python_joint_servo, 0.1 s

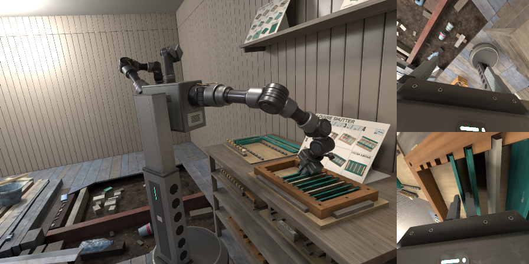R joints 84 97 -128 70 -41 49 -79, 235 -682 54, 28 50 -82, -40 -72 -57, 13. L joints 2 129 7 123 -73 37 130, 335 493 398, 0 0 -100, 0 -100 0, 110. Torso joints 815. Base. Camera -821 -1054 560, 69 69 -24, 68 -72 -11
right.servo_j([1.466, 1.701, -2.242, 1.230, -0.720, 0.854, -1.381])
right.gripper.move(0.013)
left.servo_j([0.030, 2.256, 0.127, 2.140, -1.274, 0.646, 2.274])
left.gripper.move(0.110)
torso.move(0.815)
base.move(0.000, 0.000, 0.000)

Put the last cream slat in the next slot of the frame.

right.servo_j([1.449, 1.711, -2.187, 1.220, -0.782, 0.857, -1.419])
